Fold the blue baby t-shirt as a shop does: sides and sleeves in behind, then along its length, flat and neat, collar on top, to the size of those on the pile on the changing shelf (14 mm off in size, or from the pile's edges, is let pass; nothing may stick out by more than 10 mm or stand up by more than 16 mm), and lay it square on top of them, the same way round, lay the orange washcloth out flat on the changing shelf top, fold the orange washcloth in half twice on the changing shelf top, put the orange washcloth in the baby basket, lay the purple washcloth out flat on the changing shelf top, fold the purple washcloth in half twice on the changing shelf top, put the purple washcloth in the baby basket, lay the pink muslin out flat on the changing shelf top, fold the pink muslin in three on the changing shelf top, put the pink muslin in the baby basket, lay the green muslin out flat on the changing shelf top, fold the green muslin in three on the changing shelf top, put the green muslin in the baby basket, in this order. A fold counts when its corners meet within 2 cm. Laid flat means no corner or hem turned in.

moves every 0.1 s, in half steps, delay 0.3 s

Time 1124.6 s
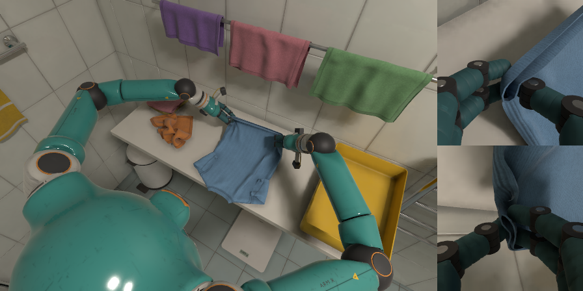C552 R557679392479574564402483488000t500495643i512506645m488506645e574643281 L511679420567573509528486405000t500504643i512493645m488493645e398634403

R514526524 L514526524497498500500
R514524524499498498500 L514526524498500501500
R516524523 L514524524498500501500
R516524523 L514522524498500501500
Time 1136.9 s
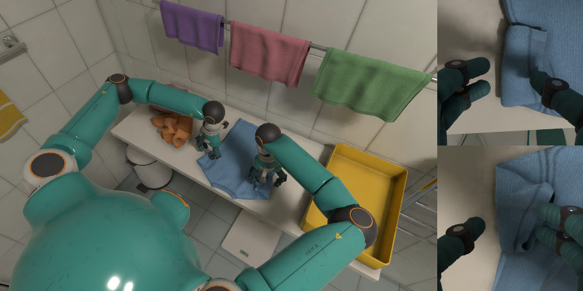C552 R542693357513599492405515527045t500469645i512532646m488531647e569632296 L487693390487599508563515424036t500527646i512474647m488474647e422625402

R513504497t500501500i500498500m500499500 L489504512
R519502495t500499500i500498500 L487502516501500502500
R519502495 L488502517
R519502495m500501500 L488502517
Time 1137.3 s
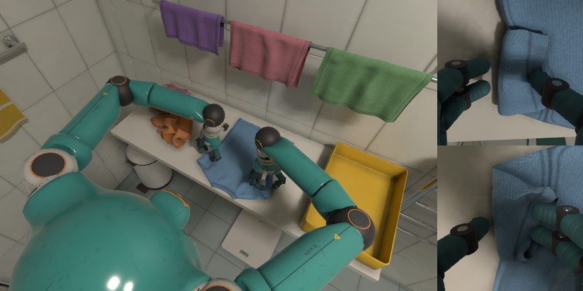C552 R542696357513599492405515527033t500476645i512527646m488525646e569633296 L487696391487599508563514424036t500527646i512474647m488474647e421626402

R519502495i500498500 L487502516
R521502494 L487502516
R521500494 L487502516
R521500494 L487502516
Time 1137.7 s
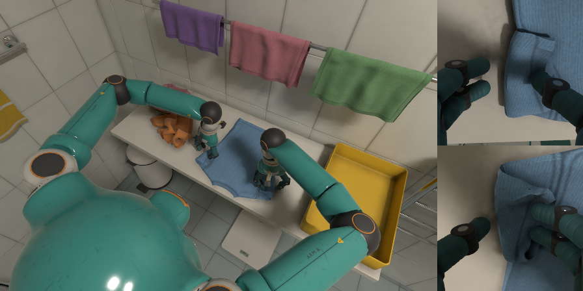C552 R546696356513599492405514527036t500473645i512527646m488527647e570633293 L484696394487599508563515424036t500528646i512474647m488474647e418626403

R519502495 L487502516
R519502495 L487502518
R519502495i500500501m500499500e505490491 L488502517
R519502495 L488502517
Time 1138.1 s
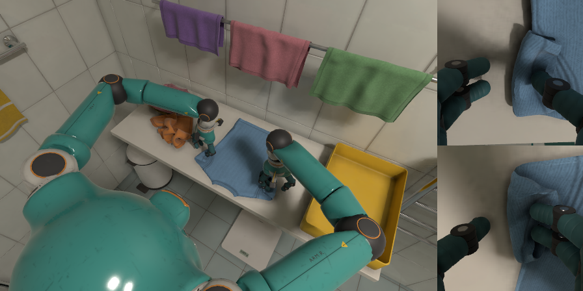C552 R550696354513599492405515527036t500473645i512525646m488527646e572633291 L482696397487599508563515424037t500528646i512474647m488474647e416626403

R522502495500500497500m500498500 L485502517
R522502495 L485502517
R522502493 L485502517
R522504493 L487504518
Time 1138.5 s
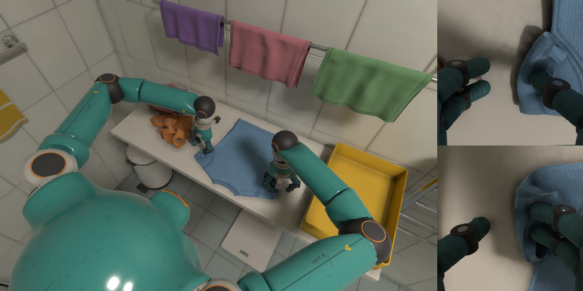C552 R554696353513599492405514527036t500473645i512527647m488527646e573631289 L479696400487599508563515424037t500528646i512474647m488474647e413625404

R521504494i500498499 L487504518t500498500
R522504495 L485502520t500498499
R523504494i500497499 L485504520t500497499
R520500497m500501500 L487504518
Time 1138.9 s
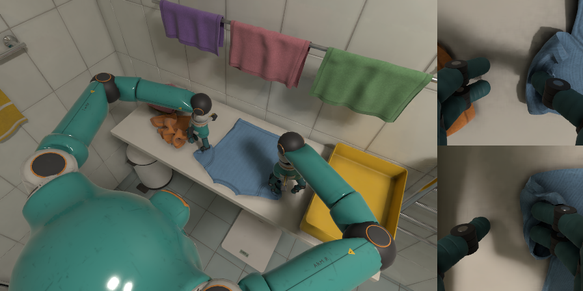C552 R558696352513599492405515527036t500473645i512528647m488526646e574630286 L476696404487599508563514424037t500528646i512474647m488474647e410625404

R519500495i500500501 L485502517
R521500494i500501500 L484502518
R519498495502498499500i500499500 L487500518
R505484496509496498500t500503499i500497499m500497499 L496486514502500496500e487484500
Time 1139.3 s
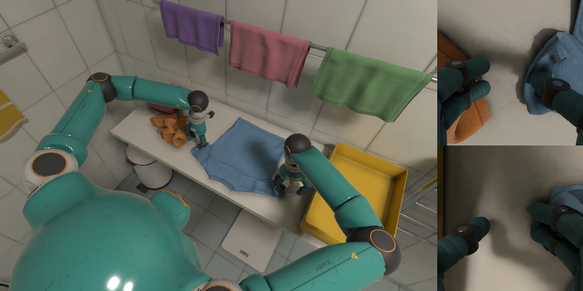C552 R562697351513599492405515527035t500473645i512525646m488526647e575630285 L474696407487599508563514424036t500527645i512474647m488474647e407625404

R489466496517494496500t500502500i500498500m500497500 L503470510503502490500
R482458494522492495500t500503500i500498500m500498500 L506460508506502488500t500500501
R481460495522492495500t500507499i500495499m500495499 L508460507504500489500t500501501
R482460497522492495500t500501500i500499500m500499500 L509460508504500489500
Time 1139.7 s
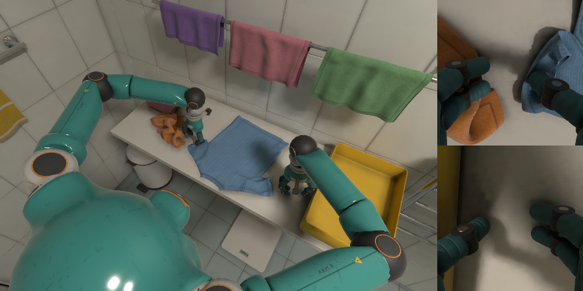C552 R565696350514599494405515526035t500474645i512525646m488526646e576629281 L472695411488599508563514424035t500526645i512474647m488474647e405623404

R485464497519492495500t500505499i500495499m500495499 L508464507504502489500t500501500
R490478497512494498500t500498501i500501501m500499501 L504478505
Rm500500501
hold
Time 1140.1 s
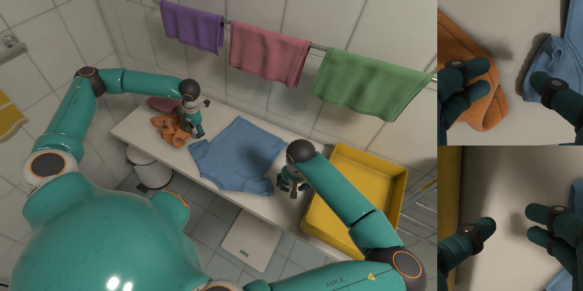C552 R562686349518598512404515523026t500479644i512521646m488523646e579625273 L473687412497599512564511424035t500526646i512474647m488474647e401619404

R501500502i500501500
hold
hold
R500498500 L502496499
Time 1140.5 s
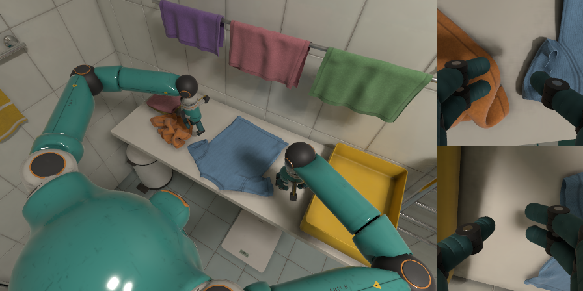C552 R561684349518597517403515521027t500477645i512522647m488522647e579624271 L474684413500599513564510424036t500527646i512474647m488474647e399618404

R500496500e504500502 Le498502504
R500496500502500499500e508506504 L500496500e496508511
Re513518507 L497500500500500500500e496518514
Re515522509 L501494502e495520517
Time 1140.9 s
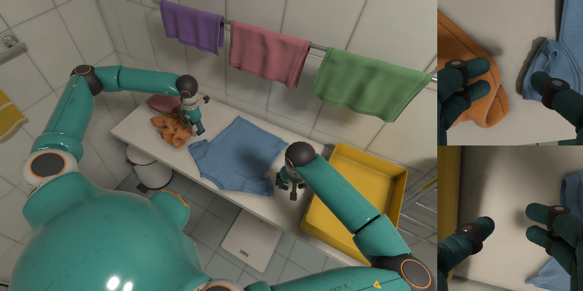C552 R560683349518597517403515521028t500477645i512522647m488522647e579624271 L474684413499599513564510424036t500527646i512474647m488474647e399618404

Re515524509 Le498524517
Re515528509 Le500530516
R501496502500500500500e513528510 L500496500e498530514
Re510530510 Le500532513
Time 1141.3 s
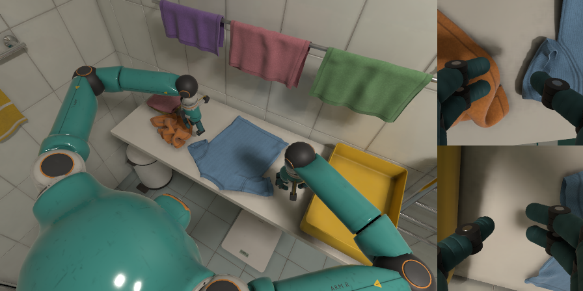C552 R560683349519597518403515521028t500477645i512522647m488522647e583629272 L474684413500599513564510424036t500527646i512474647m488474647e399622408

Re509530511 L500500500e502532512
R500498500e506526508 Le502528509
Re506526508 L500502500e504526505
Re503518508 Le504518505
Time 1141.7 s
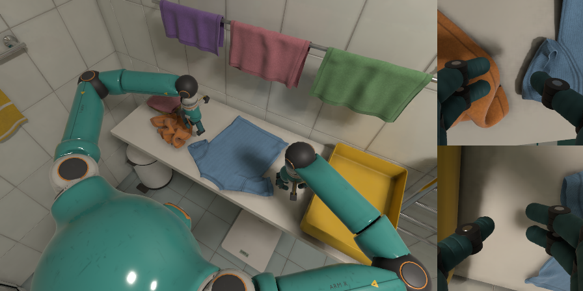C552 R560683349519597518403515521028t500477645i512522647m488522647e585635274 L474683413500599513564510423036t500527646i512474647m488474647e399629410

R502504499 L500504500
R502502499 L500502500
hold
hold
